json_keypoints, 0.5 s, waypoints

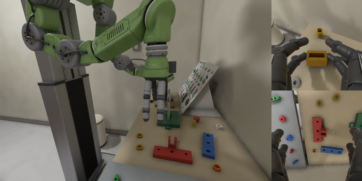R 461 -235 183, 0 0 -100, 0 100 0, 126, tips 18 -74 147, 18 74 147, -18 74 147, -18 -74 147. L 375 399 47, -34 74 -58, 91 42 0, 32, tips 18 24 146, 18 -24 146, -18 -27 147, -18 28 147. Base. Camera 513 -601 345, -30 91 -28, 95 29 -6
{"right": {"points": [460.7, -234.5, 303.0, 460.5, -307.9, 183.3, 460.7, -161.8, 182.7], "thumb": [18.4, -73.9, 146.6], "index": [18.4, 73.8, 146.7], "middle": [-18.4, 73.8, 146.7], "ring": [-18.4, -73.8, 146.7]}, "left": {"points": [416.4, 310.9, 117.4, 398.7, 410.0, 47.2, 351.9, 388.3, 47.2], "thumb": [18.4, 23.7, 146.2], "index": [18.4, -23.9, 146.3], "middle": [-18.4, -27.0, 147.1], "ring": [-18.4, 27.6, 147.0]}, "base": [0.0, 0.0, 0.000]}

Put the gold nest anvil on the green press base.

{"right": {"points": [460.4, -235.0, 302.6, 460.3, -308.4, 182.8, 460.4, -162.3, 182.4], "thumb": [18.4, -73.8, 146.7], "index": [18.4, 73.7, 146.7], "middle": [-18.4, 73.7, 146.7], "ring": [-18.4, -73.6, 146.7]}, "left": {"points": [397.9, 286.4, 90.4, 397.4, 402.0, 49.2, 346.7, 390.1, 49.2], "thumb": [18.4, 24.0, 146.0], "index": [18.4, -24.1, 146.1], "middle": [-18.4, -6.4, 140.1], "ring": [-18.4, 6.1, 140.0]}, "base": [-0.1, 0.0, 0.000]}
